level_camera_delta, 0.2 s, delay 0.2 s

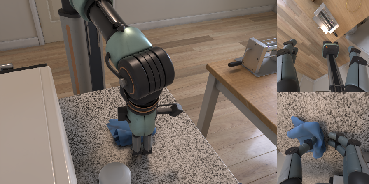R 8 453 389, -4 97 24, 16 25 -96, 28, tips 0 -23 146, 12 22 146, -12 21 146. L 542 183 1029, 0 100 0, -41 0 -91, 126, tips 0 75 145, 12 -74 147, -12 -74 147. Camera 474, 1 63 78, 100 -2 0

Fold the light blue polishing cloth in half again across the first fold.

R496474504492500499516t500492500i500508500m500510500 L500500499500500500500
